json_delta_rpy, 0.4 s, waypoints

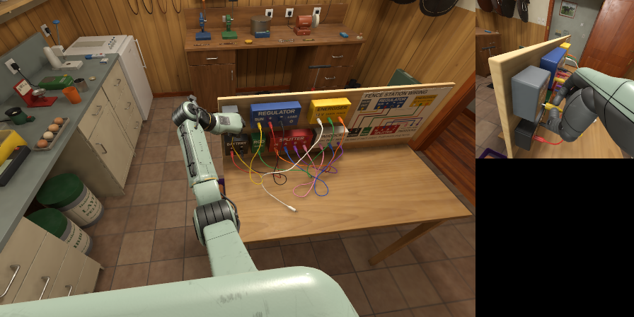R 100 752 264, 16 41 -90, 99 -1 17, 0, tips 23 41 129, 25 66 131, 8 54 76, -14 51 68. Base. Head 83 48. Camera 39 78 847, 8 66 -74, 99 -12 0

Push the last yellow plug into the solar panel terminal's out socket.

{"arm": {"position": {"x": 0.3, "y": 3.1, "z": -0.3}, "rotation": {"roll": 0.0, "pitch": 0.0, "yaw": 0.3}, "thumb": {"thumb_x": 2.4, "thumb_y": 9.6, "thumb_z": -4.5}, "index": {"index_x": 2.0, "index_y": -9.0, "index_z": -5.0}, "middle": {"middle_x": 0.0, "middle_y": 0.0, "middle_z": -0.1}, "ring": {"ring_x": 0.0, "ring_y": 0.0, "ring_z": 0.5}}, "base": {"forward": -0.9, "left": 0.0, "turn_left": 0.0}}
